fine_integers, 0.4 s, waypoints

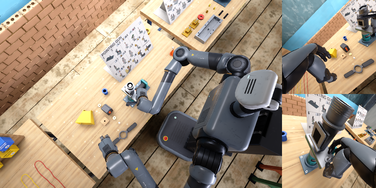R 496 27 163, 13 9 -99, 39 -92 -3, 16, tips 17 23 108, 26 68 109, 6 44 72, -13 40 64. L 469 371 334, 0 0 -100, -94 34 0, 54, tips 17 -12 123, 27 -82 125, 6 -82 125, -13 -41 67. Base. Camera 323 307 1302, 14 -26 -96, -88 -47 0
49637,2729,16349,-30135,-6106,-2238,1616,1738,2331,10795,2588,6796,10915,560,4397,7172,-1318,4043,6387,46950,37114,33390,18066,-25701,-49,5387,1694,-1159,12344,2677,-8217,12474,560,-8177,12460,-1313,-4051,6662,0,0,0

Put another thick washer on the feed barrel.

49565,2703,18212,-30152,-6109,-2182,1632,1738,2427,10793,2614,6822,10913,560,4401,7387,-1327,4003,6625,46893,37095,33436,18123,-25730,45,5378,1629,-1130,12341,2714,-8205,12472,560,-8142,12456,-1335,-4064,6609,10,0,5
